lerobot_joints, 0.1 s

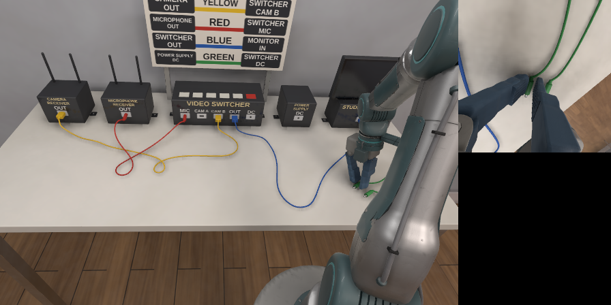R joints 1 23 117 -16 50 -132, 461 -63 16, -16 -21 -97, -59 -76 26, 13. Torso joints 34. Base. Camera -204 184 637, 71 19 -68, 31 -95 5
{"j1.pos": 1.3, "j2.pos": 23.1, "j3.pos": 116.8, "j4.pos": -16.1, "j5.pos": 50.1, "j6.pos": -132.3, "grip.pos": 14, "t1.pos": 34.5, "forward.pos": 0.0, "left.pos": 0.0, "turn_left.pos": 0.0}

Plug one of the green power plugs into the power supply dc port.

{"j1.pos": 1.3, "j2.pos": 23.2, "j3.pos": 116.7, "j4.pos": -16.1, "j5.pos": 50.1, "j6.pos": -132.2, "grip.pos": 14, "t1.pos": 34.5, "forward.pos": 0.0, "left.pos": -0.2, "turn_left.pos": 0.0}
